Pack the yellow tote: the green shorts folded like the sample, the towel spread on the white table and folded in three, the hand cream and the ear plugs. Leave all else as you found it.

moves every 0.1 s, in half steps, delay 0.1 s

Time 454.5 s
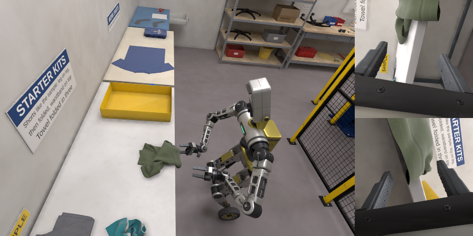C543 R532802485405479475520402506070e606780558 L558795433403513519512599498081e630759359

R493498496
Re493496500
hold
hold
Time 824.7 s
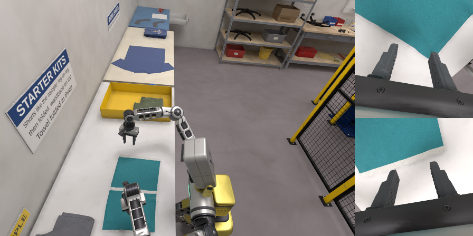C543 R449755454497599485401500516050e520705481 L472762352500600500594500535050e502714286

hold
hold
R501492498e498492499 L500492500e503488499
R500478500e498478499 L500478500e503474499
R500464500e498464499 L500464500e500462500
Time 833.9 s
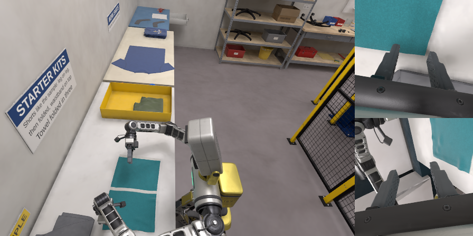C543 R460741400516547413501588547050e508745481 L438782347500600500501500400044e489716296

R549492366536478480500
R555494379541480487500
R557496392544484494500e432442416
R557500406547488500500
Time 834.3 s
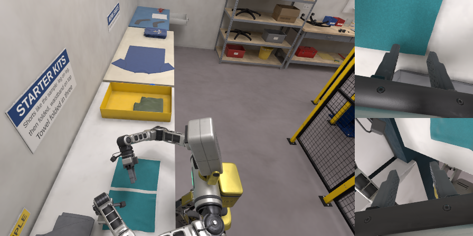C543 R472740374534567434500570571050e491736462 L438782347500600500501500400044e489716296

R555504421548492506500
R550510434545496511500e465436420
R544512447543500514500e476436429
R538514460541502518500e483438431
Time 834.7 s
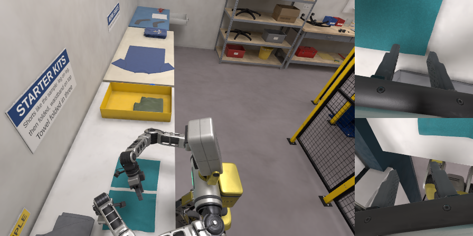C543 R483742359530587462493542591050e483722444 L439782347500600500501500400044e489716296

R532514468537504520500e490442435 Le500498500
R525514475534506521500e496444441
R520514482530506521500
R515512488525506520500
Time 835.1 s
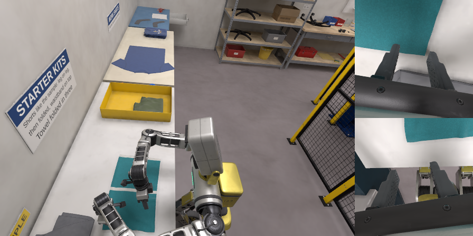C543 R489745353515598485492516598050e482711431 L439782347500600500501500400044e489717296

R510508492521506520500
R507506493517504515500e506466466
R505506496512504512500
R504504498508504510500
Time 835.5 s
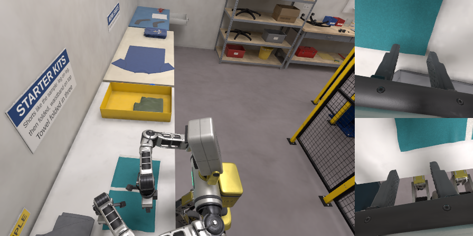C543 R491747352503600498495502600050e484704424 L439782347500600500501500400044e489717296

hold
R500500500502500501500
hold
hold
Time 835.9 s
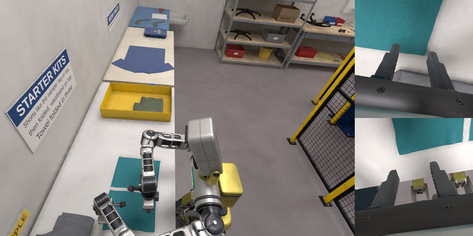C543 R491747352500600500496500600050e484703423 L439782347500600500501500400044e489717296

hold
R500518496500500500503 L500506500
R501536491500500500497 L500510500
R500548488 L500514500
R500552488 L500516500
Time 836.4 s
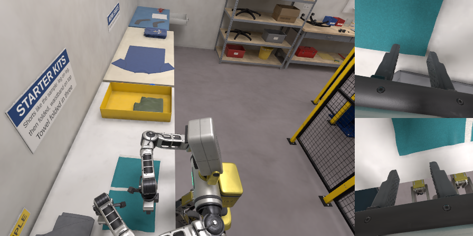C543 R491752351500600500496500600047e484707422 L438783347500600500501500400044e489718296

R500558488 L500518500500498500500
R500562488500500500497 L500518500e497502505
R500566488 L498520499
R500566488e500528488 L497520501
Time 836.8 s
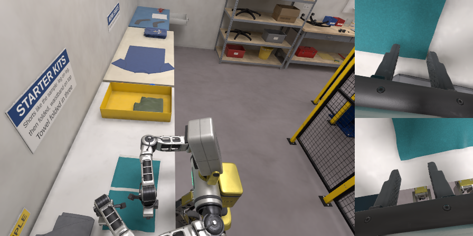C543 R491765348500600500496500600044e483714420 L439787347500600500502500400044e488719297

R501568491 L500520500
R501570494 L500520500
R500568496 L500522500
R499564495 L500520500
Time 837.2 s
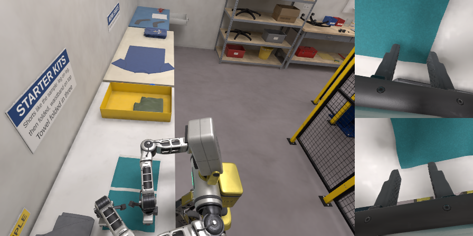C543 R491780346500600500496500600044e484721418 L438792347500600501502501400044e488721298

R500560496 L500516500500498500500
R502554497 L500516500
R499548497 L500514500
R498542499 L500512500
